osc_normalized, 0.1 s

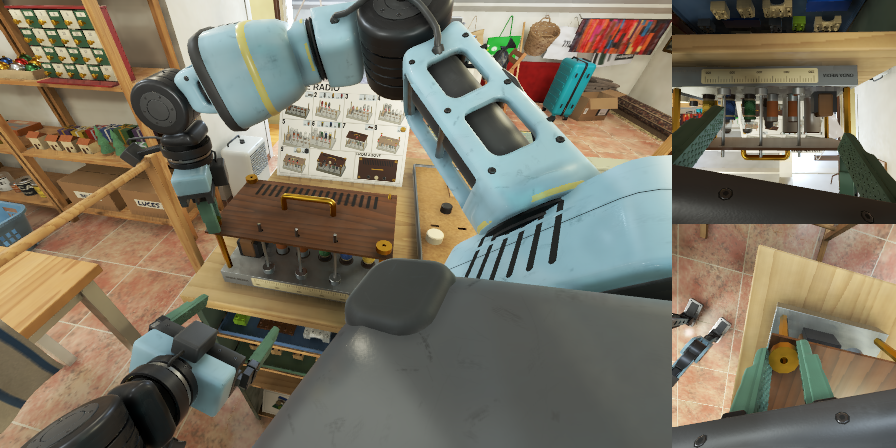R 570 -266 1005, 0 0 -100, 77 -63 0, 25. L 411 -170 954, 33 -83 -45, 94 26 20, 110. Base. Head -55 40. Camera 159 -70 1329, 44 -63 -64, -82 -57 0

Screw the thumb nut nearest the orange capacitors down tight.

[0.000, 0.000, 0.000, 0.000, 0.000, 0.000, 0.28, 0.000, 0.000, 0.000, 0.000, 0.000, 0.000, -1.00, 0.000, 0.000, 0.000, 0.000, 0.000]
